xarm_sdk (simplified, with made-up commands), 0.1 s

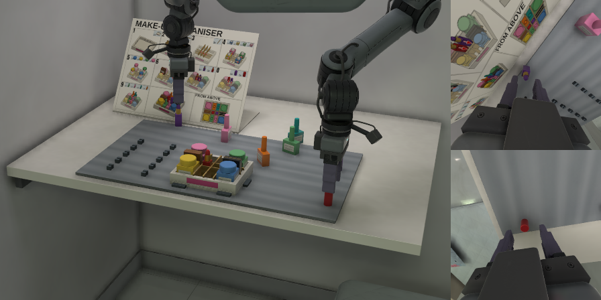R 59 -155 69, 0 0 -100, 89 -45 0, 56. L 581 155 100, 0 0 -100, -100 4 0, 34. Base. Camera -1319 312 767, 90 -14 -40, -14 -99 3
right.set_servo_cartesian([58.6, -155.4, 69.1, 179.8, 0.1, 63.0])
right.set_gripper_position(505)
left.set_servo_cartesian([580.9, 154.5, 99.8, 179.7, -0.1, -92.5])
left.set_gripper_position(309)
base.move(0.0, 0.0, 0.0)

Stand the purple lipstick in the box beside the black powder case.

right.set_servo_cartesian([58.6, -155.1, 68.9, 179.8, 0.1, 62.9])
left.set_servo_cartesian([580.9, 154.5, 96.6, 179.7, -0.1, -92.5])
base.move(0.1, 0.1, 0.0)
